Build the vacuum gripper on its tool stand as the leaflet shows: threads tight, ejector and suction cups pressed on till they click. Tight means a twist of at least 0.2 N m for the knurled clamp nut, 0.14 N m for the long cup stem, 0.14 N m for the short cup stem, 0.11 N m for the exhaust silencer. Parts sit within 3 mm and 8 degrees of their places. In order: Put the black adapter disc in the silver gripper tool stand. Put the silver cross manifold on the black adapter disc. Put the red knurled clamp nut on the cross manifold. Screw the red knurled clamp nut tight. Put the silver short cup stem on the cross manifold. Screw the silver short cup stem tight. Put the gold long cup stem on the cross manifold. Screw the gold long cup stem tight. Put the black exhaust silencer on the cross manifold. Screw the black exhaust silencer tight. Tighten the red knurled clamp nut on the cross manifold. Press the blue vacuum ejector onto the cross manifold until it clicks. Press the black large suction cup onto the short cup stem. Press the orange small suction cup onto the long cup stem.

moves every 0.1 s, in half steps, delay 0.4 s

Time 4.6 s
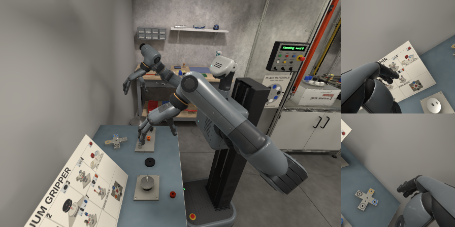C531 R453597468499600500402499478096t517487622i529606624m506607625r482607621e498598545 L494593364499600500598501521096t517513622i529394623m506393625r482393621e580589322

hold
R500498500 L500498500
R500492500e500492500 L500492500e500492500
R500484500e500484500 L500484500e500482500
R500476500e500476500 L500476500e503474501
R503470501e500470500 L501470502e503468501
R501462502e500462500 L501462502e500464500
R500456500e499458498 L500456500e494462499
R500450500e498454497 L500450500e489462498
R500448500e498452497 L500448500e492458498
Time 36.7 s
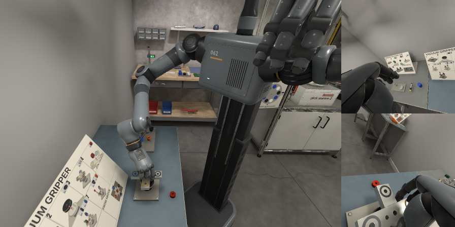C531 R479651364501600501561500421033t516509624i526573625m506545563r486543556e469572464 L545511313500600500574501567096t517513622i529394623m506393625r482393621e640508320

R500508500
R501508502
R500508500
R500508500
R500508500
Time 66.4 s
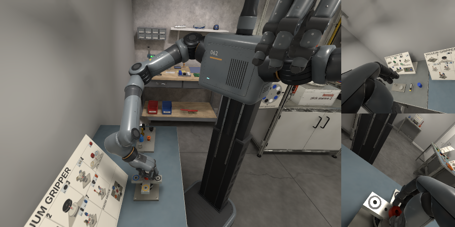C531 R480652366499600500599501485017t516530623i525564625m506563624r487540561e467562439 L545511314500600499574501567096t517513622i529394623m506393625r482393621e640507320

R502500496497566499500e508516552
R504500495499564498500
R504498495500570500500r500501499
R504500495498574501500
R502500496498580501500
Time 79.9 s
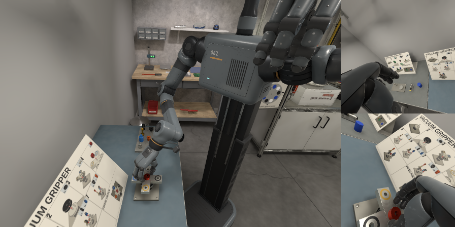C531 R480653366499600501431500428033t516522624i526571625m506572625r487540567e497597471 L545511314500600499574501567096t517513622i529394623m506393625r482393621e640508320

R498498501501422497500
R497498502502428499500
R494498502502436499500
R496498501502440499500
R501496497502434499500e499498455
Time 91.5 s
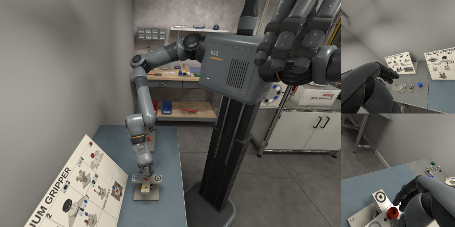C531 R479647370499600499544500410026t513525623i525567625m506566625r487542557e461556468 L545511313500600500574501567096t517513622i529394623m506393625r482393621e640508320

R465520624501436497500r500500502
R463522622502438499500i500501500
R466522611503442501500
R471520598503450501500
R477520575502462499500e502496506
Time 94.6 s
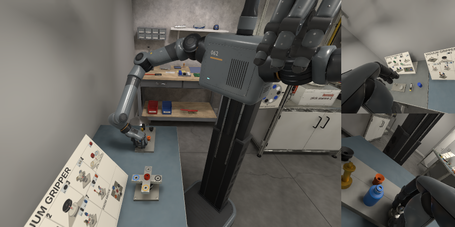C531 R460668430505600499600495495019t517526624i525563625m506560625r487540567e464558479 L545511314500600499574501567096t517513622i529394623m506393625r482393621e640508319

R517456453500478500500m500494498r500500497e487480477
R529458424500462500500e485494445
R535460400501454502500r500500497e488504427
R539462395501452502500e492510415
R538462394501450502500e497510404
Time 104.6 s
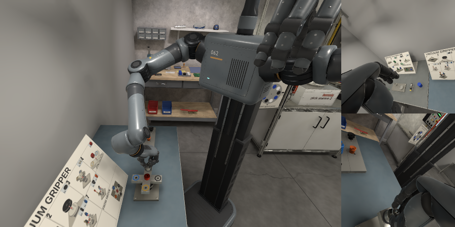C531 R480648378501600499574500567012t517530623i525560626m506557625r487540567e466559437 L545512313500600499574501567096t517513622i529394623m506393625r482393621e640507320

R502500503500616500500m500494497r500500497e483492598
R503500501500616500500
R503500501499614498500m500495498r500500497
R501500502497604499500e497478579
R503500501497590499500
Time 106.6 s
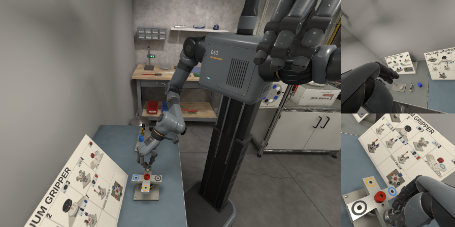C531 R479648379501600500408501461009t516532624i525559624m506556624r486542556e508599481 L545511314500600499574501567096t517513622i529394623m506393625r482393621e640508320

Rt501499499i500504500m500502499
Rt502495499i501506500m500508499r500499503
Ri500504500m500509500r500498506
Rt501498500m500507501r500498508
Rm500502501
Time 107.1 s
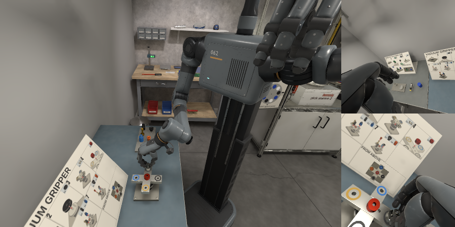C531 R479648378500600500400500501015t515529624i525562624m506559624r486542556e518604467 L545511313500600499574501567096t517513622i529394623m506393625r482393621e640508320

R500502500500476500500r500500504
R500502500498444501500t500501500r500500503
R499502503500416500500e439472578
R501500504500396500500
R499500503500386500500e404436580
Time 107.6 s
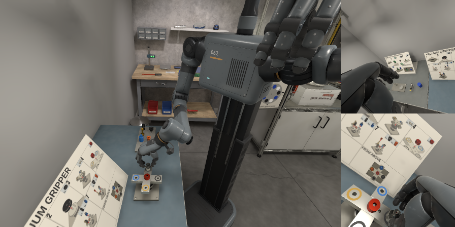C531 R479648378500600500400500499025t517526623i525566624m506567625r487540564e518604467 L545511313500600500574501567096t517513622i529394623m506393625r482393621e640508320

R501498502499384498500
R503498501499384498500e378402537
R503498501499386498500
R498498501499396498500
R497498502498410497500
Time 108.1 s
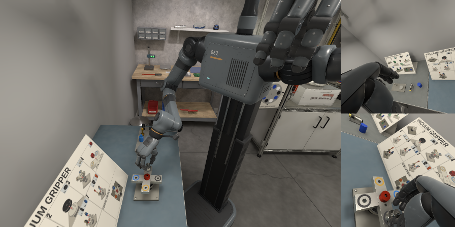C531 R479649378499600501436500423024t517526623i525566624m506567625r487540567e501595485 L545511314500600499574501567096t517513622i529394623m506393625r482393621e640507320

R497498502501420497500
R495498503502424499500e438418431
R497498502502426499500
R498498501501426497500
R500498500501412497500
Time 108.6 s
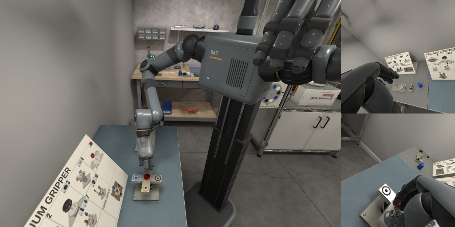C531 R480648378499600500526500403024t517526623i525566624m506567625r487540567e471568484 L545511314500600499574501567096t517513622i529394623m506393625r482393621e640507320

R502496499501394497500t500501500i500499500m500498500
R502496499502386499500t500504500i500496500m500495500
R502498499502384499500m500495500
R499498498502384499500t500504500i500496500m500495500
R500498500503384501500t500504500i500496500m500495500e518498400
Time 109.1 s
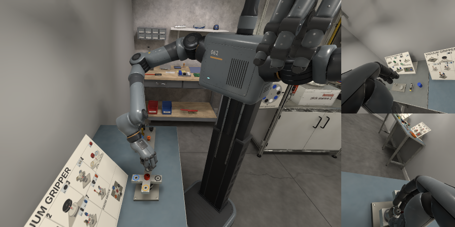C531 R479648378499600499585501447024t517526623i525566624m506567625r487540567e462557467 L545511314500600499574501567096t517513622i529394623m506393625r482393621e640507320

R500498500503398501500t500504500i500496500m500495500
R500498500503418501500t500499500i500496500m500495500
R500498500503472501500t500502499i500499499m500499499
R500498500501534502500t501508497i500497498m500498498r500500498
R499500503500580500500t501514496i500494498m500497498r500500497e483500554
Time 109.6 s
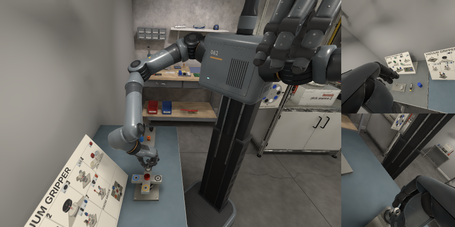C531 R479648378500600499588501548013t517531624i525561625m506560625r487540567e465560442 L545511313500600499574501567096t517513622i529394623m506393625r482393621e640507320

R499500503500604500500t502514496i499493498m500495498
R501500502500614500500r500500497
R502500503499616498500i499493498m500495498r500500497e485492601
R503500501497616499500
R503500501500614500500r500500497
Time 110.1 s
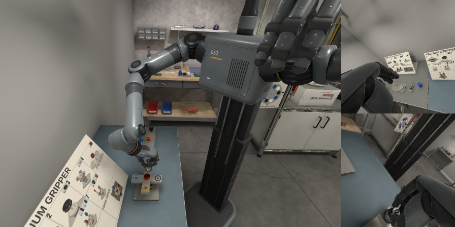C531 R480648378500600500594500535010t516533623i525561624m506558624r487540565e465560441 L545511313500600500574501567096t517513622i529394623m506393625r482393621e640508320

R503500501499604498500
R503500501497588499500e509498568
R503500498497578499500m500496498r500501498e524526566
R505498497497576499500
R505498497497576499500
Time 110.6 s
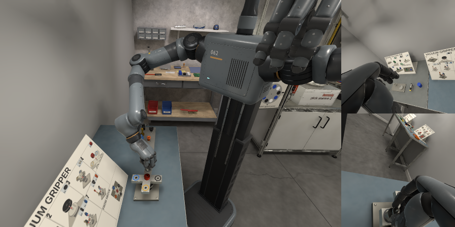C531 R479648378499600501576501435009t516534623i525561625m506557624r487540560e462557465 L545511314500600500574501567096t517513622i529394623m506393625r482393621e640507320

R505500497497578499500t503513496r500501498
R504500495498590501500
R503498493498606501500
R501498494498616501500
R501498494499618503500
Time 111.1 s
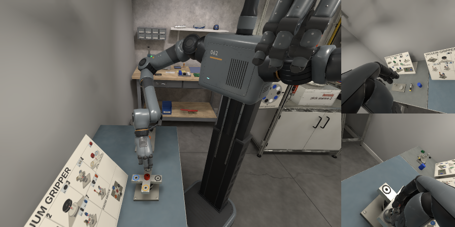C531 R479648378500600501514501401009t516533623i525560624m506556624r487541558e469565483 L545511314500600499574501567096t517513622i529394623m506393625r482393621e640508319

R498498494499618503500
R498498494499616503500t504512497m500498499r500501500e599564418
R498498494499604503500t502505499i500498500m500499500
R498498494501586502500t500500499i500501500m500501500r500499500
R499498496501552502500t500499500i500502500m500501500r500499500
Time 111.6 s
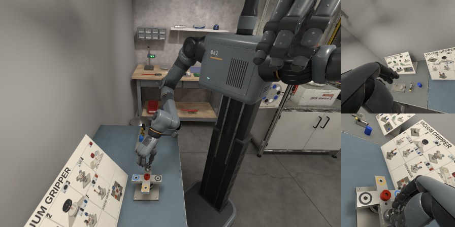C531 R479649379501600500425501434009t515532623i525560624m506556624r487542556e499593486 L545511314500600499574501567096t517513622i529394623m506393625r482393621e640508319

R499498496501522502500i500503500m500502500
Rt501499500i500503500m500502499
Rt501497500i500505500m500505500r500500501
Rt501496500m500508500r500499505
R500500500t501497500i500503500r500500506
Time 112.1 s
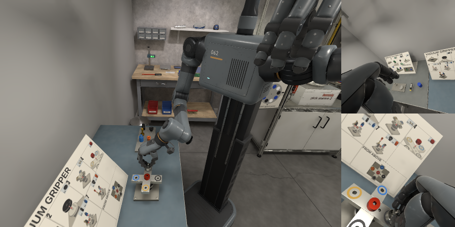C531 R479649378500600500400500501013t515530623i525560624m506558624r487542556e518604468 L545511313500600499574501567096t517513622i529394623m506393625r482393621e640508320

R500502500500480500500t501499500i500502500r500499505
R500502500500450500500t501501500m500501500r500499505e463486549
R500500500500420500500r500499504
R499500503500400500500r500500503
R501500504500388500500r500500502e405440582
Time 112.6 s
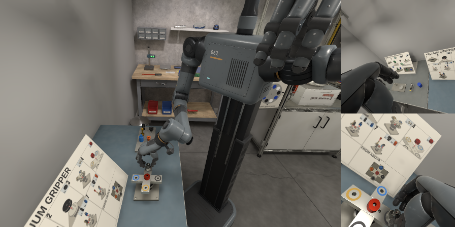C531 R479649378499600500400499500024t516526623i525566624m506567624r487541561e519604467 L545511313500600499574501567096t517513622i529394623m506393625r482393621e640508320

R501498502499384498500
R502498499499384498500
R502498499499384498500
R500498500499394498500
R498498501498410497500
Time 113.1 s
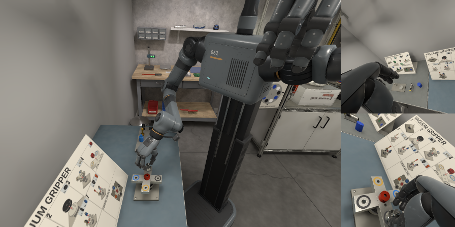C531 R479649378498600501433500426024t517527623i525567624m506567624r487540566e502596484 L545511314500600499574501567096t517513622i529394623m506393625r482393621e640507320

R497498502501420497500
R495498503501426497500
R495498503502428499500
R498498501500428500500
R502498499502420499500
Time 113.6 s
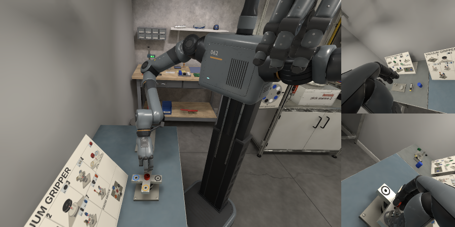C531 R480649378499600500522500403024t517527623i525567624m506567624r487540567e472570484 L545511313500600499574501567096t517513622i529394623m506393625r482393621e640507320

R502496499501402497500
R502496499501388497500t500504500i500496500m500496500
R502498499502384499500
R502498499502384499500t500504500i500496500
R502498499503384501500t500504500i500496500m500496500e517500398
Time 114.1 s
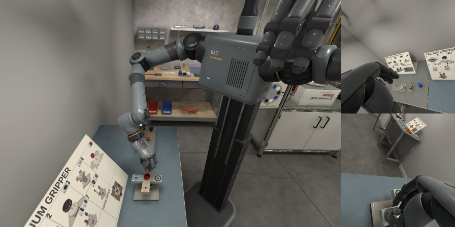C531 R479649378498600499581501441024t517527623i525567624m506567624r487540567e461556468 L545511314500600499574501567096t517513622i529394623m506393625r482393621e640507320

R500498500503390501500t500504500i500496500
R499498498503406501500t500499500i500496500m500496500
R500498500503448501500i500501500m500496500
R501498502501510502500i500501500m500498501
R501500502501564502500t500507499i500497499m500500499r500500499e488500539
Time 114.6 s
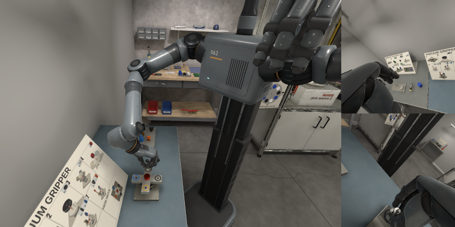C531 R479648378500600498591501541014t517531624i525562625m506562624r487540567e464560444 L545511313500600499574501567096t517513622i529394623m506393625r482393621e640508320

R501502502500596500500t501512497i499493498m500498498r500500497
R500500500499610498500t501516495i499492497m500496497
R501500502499614498500r500500497e483494598
R503500501500616500500t503513496i499492497m500496498r500500497
R503500501500616500500i499492498r500500497
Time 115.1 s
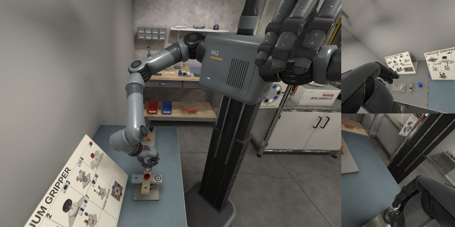C531 R480648378499600500591501542012t517532624i525561625m506559624r487540566e465560439 L545511313500600500574501567096t517513622i529394623m506393625r482393621e640507320

R502500499497608499500t504512497r500500497e497478583
R502500499497592499500
R503500498497580499500m500496499r500500497e519516564
R503500498497574499500
R505498497497574499500e549566566
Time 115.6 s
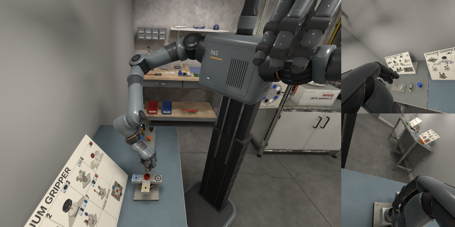C531 R479648378499600501581501442009t515534623i525561624m506558623r487540561e462558464 L545511314500600500574501567096t517513622i529394623m506393625r482393621e640508320

R504498495497574499500t504514496m500498499r500501499
R504500495497578499500
R504500495498594501500
R501498494499610503500r500501499
R501498494499616503500
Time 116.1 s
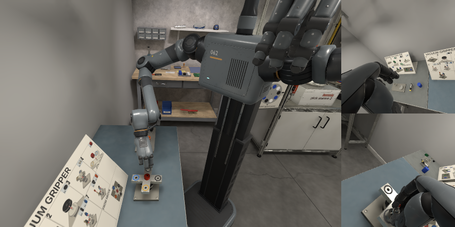C531 R479648378500600501521501402009t516533623i525560625m506557623r487540558e467563481 L545511314500600499574501567096t517513622i529394623m506393625r482393621e640507320

R498500494499618503500e621594454
R498500494499618503500
R498498494499612503500t503510497i500496498r500501500
R497498495501596502500t501503500i500499500m500499500r500501500e570538413
R497498495501572502500t500499500i500501500m500501500r500499500
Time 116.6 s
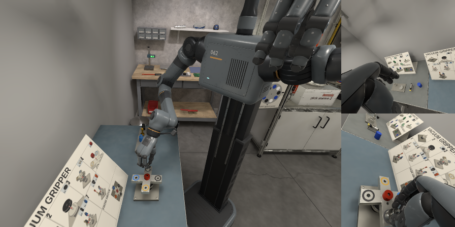C531 R479649379500600500434500425009t516533624i525560624m506558623r487542557e495590488 L545511314500600499574501567096t517513622i529394623m506393625r482393621e640508319

R499498496501538502500i500502500m500502500r500499500
R501500497t501499499i500503500m500503500
Rt501499499i500504500
Rt501496499i501506500m500506500r500500503
Rt501496500r500499505
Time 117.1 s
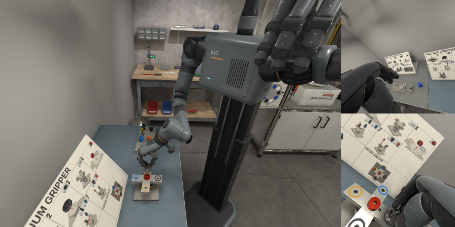C531 R479649378499600499400499499013t515530624i525560624m506559624r487542557e517604469 L545511313500600499574501567096t517513622i529394623m506393625r482393621e640508320

R500500500502498499500t501498500m500505501r500498506
R500500500502474499500r500499506
R500500500500442500500r500500505
R499502503500412500500e435468579
R499500503500394500500
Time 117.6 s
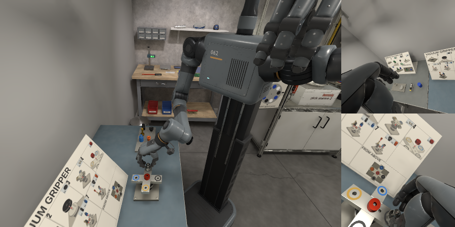C531 R479649378499600500400499501023t516526623i525566624m506565623r487541560e518604467 L545511314500600499574501567096t517513622i529394623m506393625r482393621e640508320

R499500503499386498500r500500501
R503500501499386498500e390418558
R503498501499384498500
R503498501499384498500
R500498500499398498500
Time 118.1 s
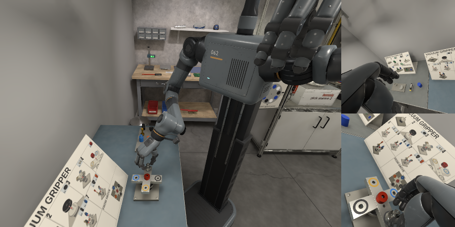C531 R479649378499600501423500436024t517526623i525567624m506567624r487540566e505598481 L545511314500600499574501567096t517513622i529394623m506393625r482393621e640508320

R497498502501412497500
R498498504501420497500
R495498503501424497500e440418432
R497498502502426499500
R500498500502424499500
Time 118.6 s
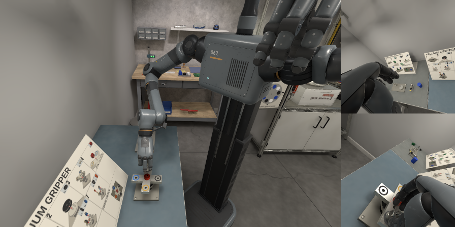C531 R480649377498600500513500401024t517526623i525567624m506567624r487540567e475573486 L545511313500600499574501567096t517513622i529394623m506393625r482393621e640508320

R502498499501410497500
R502498499501394497500t500501500i500499500m500498500
R502498499501386497500t500504500i500496500m500495500
R500498500502384499500
R502498499503384501500t500504500i500496500m500495500e514504397
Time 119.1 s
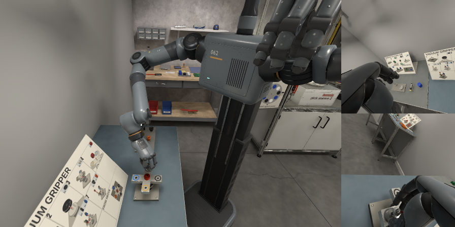C531 R479649378498600500575501434024t517526623i525567624m506567624r487540567e462556470 L545511313500600499574501567096t517513622i529394623m506393625r482393621e640507320

R502498499503386501500t500503500i500496500m500495500
R500496500503398501500t500503500i500496500m500495500
R500498500503422501500t500501500i500496500m500495500
R498500501501478502500i500499500m500499500e506494480
R499500503501540502500t500507498i500497499m500498498r500500498
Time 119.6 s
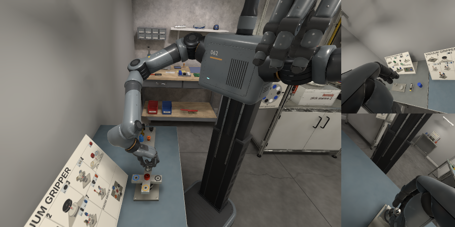C531 R479649378500600498595501532015t517531623i525563624m506561624r487540567e463560446 L545511313500600499574501567096t517513622i529394623m506393625r482393621e640508320

R499500503500584500500t501513496i500495498m500496497r500500497
R501500502499606498500t502513496i500494498m500494497e479502581
R501500502499614498500t503513496i499493498r500500497
R501500502500614500500r500500497
R503500501500614500500e491486595
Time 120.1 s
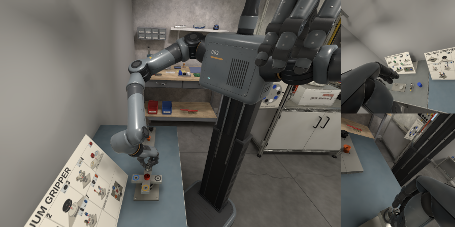C531 R480648378499600499586501550011t516532623i525561625m506558624r487540566e466559437 L545512313500600500574501567096t517513622i529394623m506393625r482393621e641507320

R503500501499612498500r500500497
R500500500499600498500
R502500499497586499500e510498565
R503500498497576499500r500501498e524526566
R503498498496574498500
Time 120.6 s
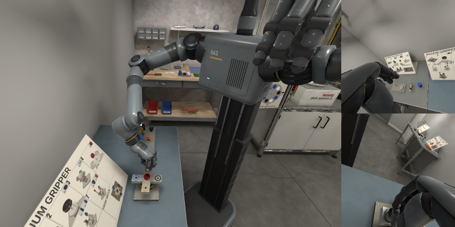C531 R479649378498600500587502451009t516533623i525560625m506557624r487540561e462558461 L545511314500600499574501567096t517513622i529394623m506393625r482393621e640508319

R505498497497574499500
R505500497498576501500r500501498
R504500495498586501500
R504498495498602501500
R501498494498614501500
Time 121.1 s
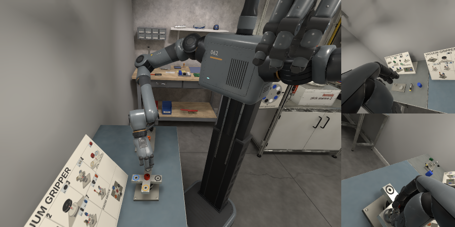C531 R479649378499600501530501405009t516533623i525560625m506556624r487541558e466561479 L545511314500600500574501567096t517513622i529394623m506393625r482393621e640508320

R501498494498618501500
R499498496499618503500
R498500494499618503500m500497499r500501500e601568421
R498498494499606503500t502507498i500497499m500499499
R498498494499590503500t501500500i500501500m500501500r500499500
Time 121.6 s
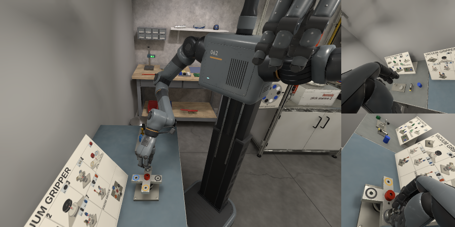C531 R479649378500600501444501417009t516532623i525559624m506556624r487542556e490587488 L545511314500600499574501567096t517513622i529394623m506393625r482393621e640508319

R499498496501560502500t500499500r500499500
R499498496500526500500t501499500i500502500m500501500
R499498498500508500500t500498500i500503500m500501500
Rt500497500i500504500m500503500
Rt501496500i501505500m500508500r500499504
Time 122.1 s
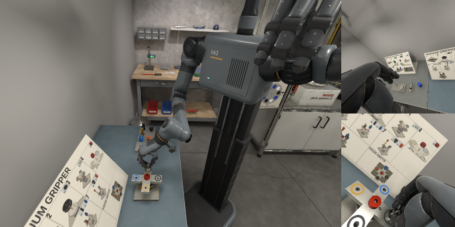C531 R479649378500600500400500495012t515530623i525560624m506558624r487542556e516603471 L545511314500600499574501567096t517513622i529394623m506393625r482393621e640507320

Ri500504500m500509500r500498506
R501502497500488500500t501499500m500506500r500499508
R499502498500460500500t501501500m500502500e468490538
R499502503500430500500r500500504
R499500503500404500500i500501500
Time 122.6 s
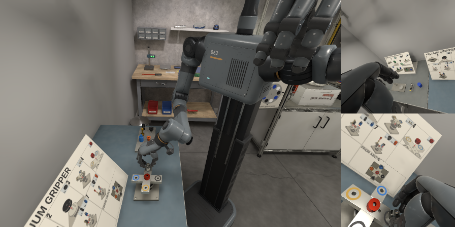C531 R479649378500600500400500502021t516526623i525565624m506563624r487541558e518604467 L545511314500600499574501567096t517513622i529394623m506393625r482393621e640507320

R502500503500390500500e413444582
R501498502499384498500r500500501
R501500502499384498500
R503500501499384498500
R502498499499392498500
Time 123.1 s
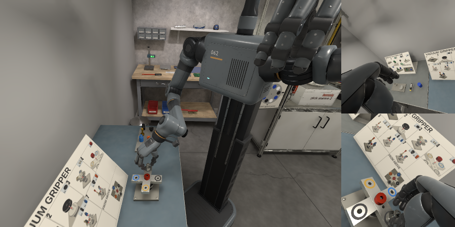C531 R479649378499600501415499447024t517527623i525567624m506567624r487540566e508600478 L545511313500600500574501567096t517513622i529394623m506393625r482393621e640508320

R498496501499406498500
R497498502501418497500
R495498503501424497500
R495498503501428497500
R497498502502428499500
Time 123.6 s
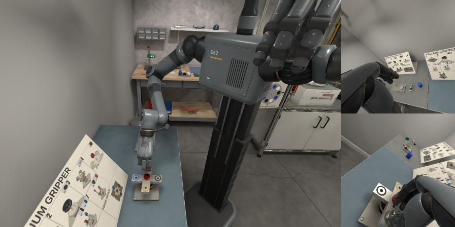C531 R480649377498600500502500400024t517527623i525567624m506567624r487540567e479577487 L545511314500600499574501567096t517513622i529394623m506393625r482393621e640507320

R500498500502424499500
R502496499501408497500
R502496499501392497500t500502500i500498500m500498500
R502496499501384497500t500504500i500496500m500496500
R502498499502384499500
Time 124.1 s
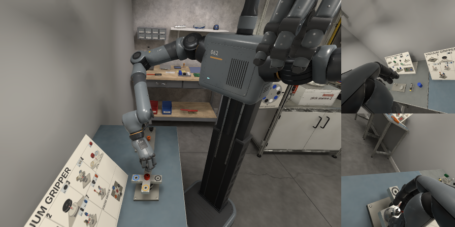C531 R479649378498600500566501425024t517527623i525567624m506567624r487540567e462555472 L545511313500600499574501567096t517513622i529394623m506393625r482393621e640507320

R502498499503384501500t500503500i500496500m500496500e517504398
R500498500503388501500t500503500i500496500m500496500
R499498498503402501500t500503500i500496500m500496500
R500498500503432501500t500503500i500501500m500496500
R501498502501492502500t500498500i500501500m500496500
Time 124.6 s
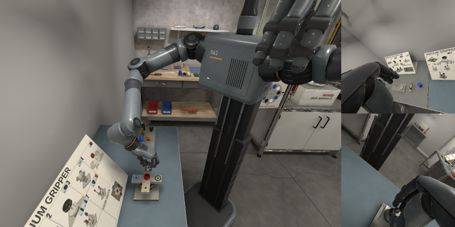C531 R479649378500600498599500515017t517530623i525564624m506564624r487540567e463559450 L545511313500600499574501567096t517513622i529394623m506393625r482393621e640507320

R501500502500550500500m500498500e488498529
R499502503500588500500t500505499i500496499m500499499r500500499
R499500503500606500500t501511497i499494498m500498498r500500497
R501500502500614500500t501516496i499492498m500495498e481494591
R503500501499616498500t502514496m500494497r500500497
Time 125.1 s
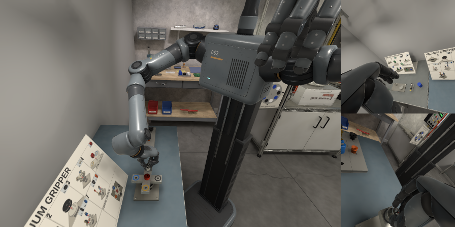C531 R480649378500600499580501560013t517531624i525563625m506558624r487540567e466559436 L545512313500600500574501567096t517513622i529394623m506393625r482393621e640508320

R503498501499612498500r500500497
R503500501497608499500t503512496r500500497e496478584
R502500499497596499500m500496498r500500497
R503500498497584499500r500500497e511504564
R503498498499576498500e527536566
